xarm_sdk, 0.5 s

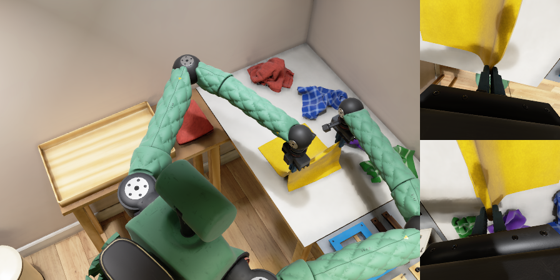R 827 -79 132, 0 -1 -100, 31 95 -1, 13. L 606 -9 135, 0 0 -100, -31 -95 0, 5. Base. Camera -242 -414 1620, 41 41 -82, 67 -74 -4
right.set_servo_cartesian([827.2, -79.3, 132.2, -179.6, -0.1, 161.9])
right.set_gripper_position(98)
left.set_servo_cartesian([606.1, -9.3, 134.6, -180.0, 0.2, -17.9])
left.set_gripper_position(35)
base.move(0.0, 0.0, 0.0)

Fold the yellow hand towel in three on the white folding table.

right.set_servo_cartesian([844.7, -19.1, 156.8, -181.7, -0.1, 162.0])
right.set_gripper_position(52)
left.set_servo_cartesian([626.0, 49.4, 158.3, -178.0, 0.3, -17.8])
left.set_gripper_position(21)
